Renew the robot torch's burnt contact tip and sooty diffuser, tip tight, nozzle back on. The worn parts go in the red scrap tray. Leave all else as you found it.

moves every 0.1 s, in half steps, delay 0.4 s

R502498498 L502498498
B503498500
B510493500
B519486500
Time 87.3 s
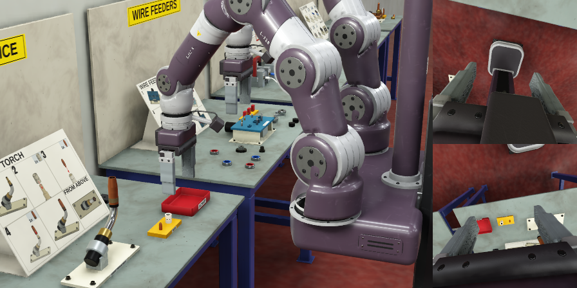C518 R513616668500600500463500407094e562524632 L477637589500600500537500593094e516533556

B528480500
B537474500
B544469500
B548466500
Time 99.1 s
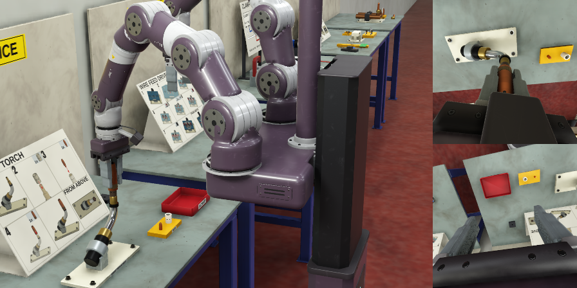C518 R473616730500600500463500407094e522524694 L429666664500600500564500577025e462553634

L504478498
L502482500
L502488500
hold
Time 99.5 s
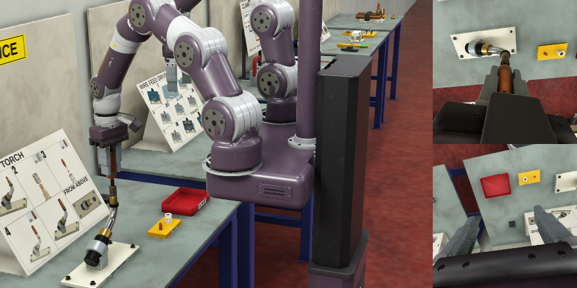C518 R473616730500600500463500407094e522524694 L429656664500600500564500577025e464548631

hold
hold
R499502492500504500460 L499498490
R494506485500506500460 L496496480
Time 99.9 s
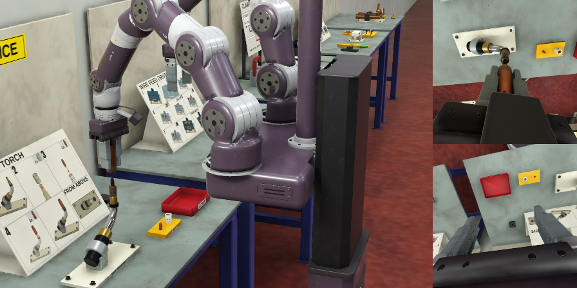C518 R473616730500600500463500407094e522524694 L429653664500600500564500577025e465547630

R487510475500510500460 L495494470
R483514470500514500480 L494494462
R478518462500516500500 L489496455
R473522455500520502500 L488498447
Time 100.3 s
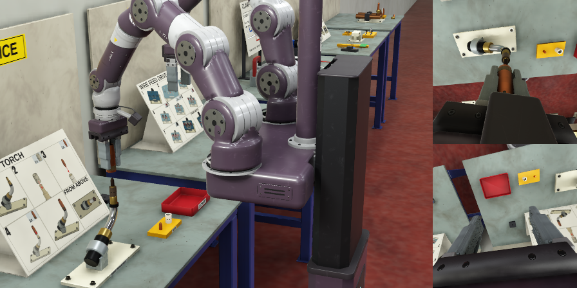C518 R473617729500600500461500408063e521524694 L429653663500600500564500577025e465546630

R468528443500524502500 L485496439
R465530435500528500500 L484496429
R463532436500528500500 L484494427
R463534438500528502500 L486492427
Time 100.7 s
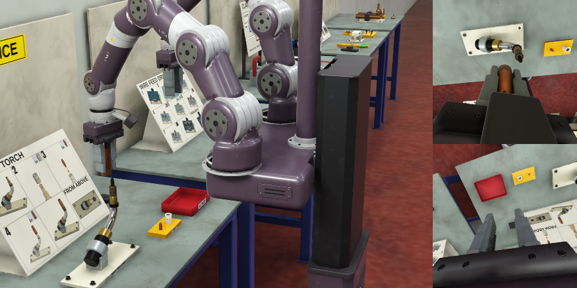C518 R469620724501600500453500412034e518525693 L427652656500600500564500577025e464545626

R463536440498528502500 L486492425
R463534440498530502500 L484492425
R463536440500530502500 L484492427
R461536440500528502500 L484492427
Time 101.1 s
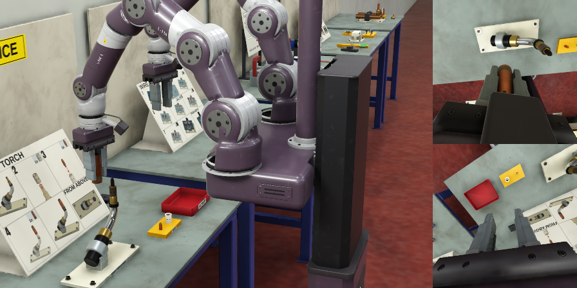C518 R460628709501600501434501425034e512527691 L423652640500600501564500577025e463542618

R461534440498528502500 L484494427
R463534440498528502500 L484494429
R463534440498528502500 L485496437
R463534438498528502500 L486496445
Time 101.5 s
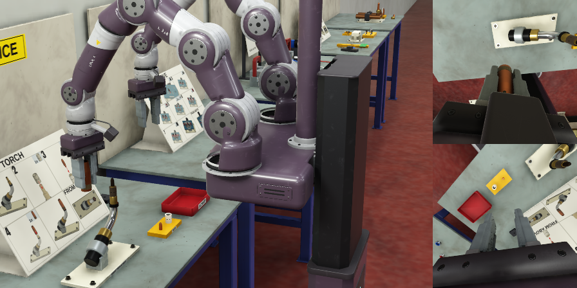C518 R451636696501600501419501441034e503532687 L419651624500600501564499577025e461540609

R463536438500528502500 L489496455
R461536440500528502500 L492494463
R466532445498526502500 L495494472
R471526453498524502500 L498494482
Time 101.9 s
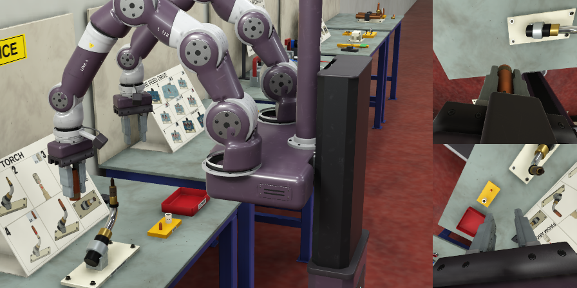C518 R442644683501600500408501460034e493538682 L415650610500600501564499577025e460540601

R474522463498518502500 L501494492
R479518472498514502500 L504496498
R486512479498512502500
R492506485500508502500
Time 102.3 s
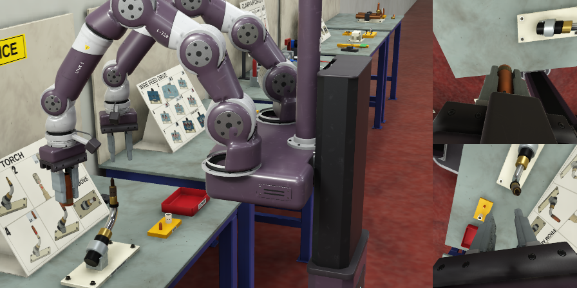C518 R435651671501600501403501477034e485545675 L413650602500600500564500577025e459540597

R497502492500504502500
hold
hold
hold
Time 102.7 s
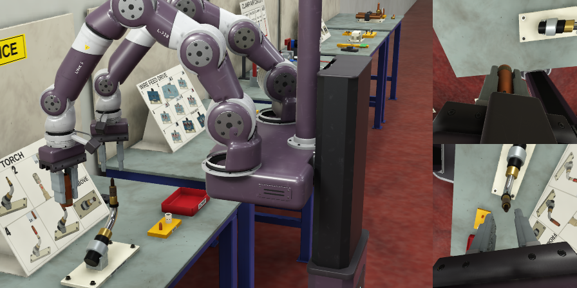C518 R430655665501600500401501489034e480551671 L412649601500600500564500577025e459540596

hold
L502496502
R504496504 L502496504
hold
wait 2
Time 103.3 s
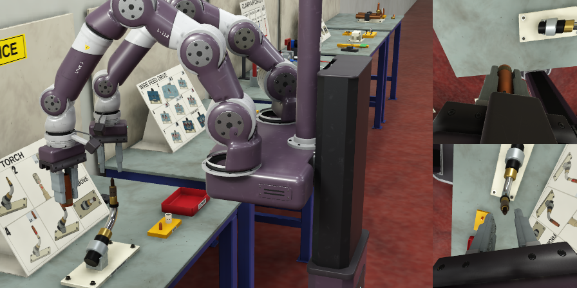C518 R429656663500600500400500491034e480551670 L413649601500600500564500577025e459540596

R502500502500504500490
R502500502500508500500
R502502500500514500500
R502504500500518500500
R504504502500522500500
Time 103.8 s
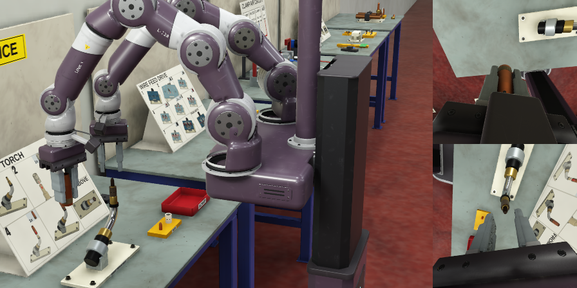C518 R429656664500600500400500491034e480551671 L412649601500600500564500577025e459540597

R504504502500526500500
R502506502500530500500
R502508502500534502500
R502508502500536502500
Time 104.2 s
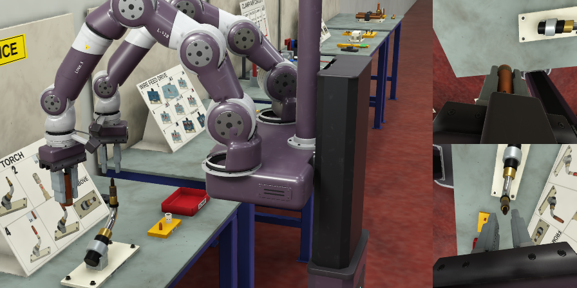C518 R429656664500600500400500499024e480552670 L412649601500600500564500577025e459540597

R502508502500536500500
R502508502500536500500
R502508502500536500500
R502508502500536500500
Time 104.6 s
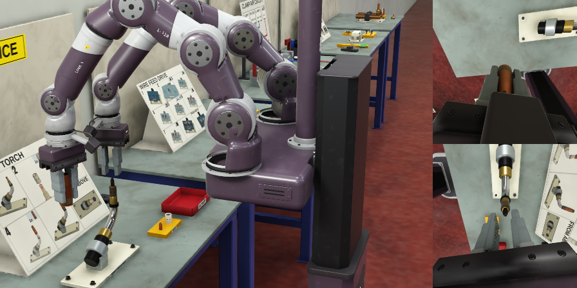C518 R429658664500600501403500524024e479553670 L412649601500600500564500577025e459540597

R504510502500536502500
R504510502500534502500
R502508502498534500500
R502508502498536500500
